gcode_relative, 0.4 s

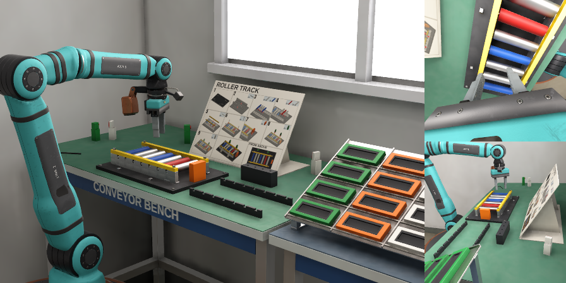R 426 148 950, 1 -1 -100, -68 -73 1, 49. Base. Camera -496 -1936 1508, 46 85 -25, 88 -48 -1

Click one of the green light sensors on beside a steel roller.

G91 G1 X-16.1 Y113.8 Z1.6 A0.0 B0.0 C18.0 S44.4
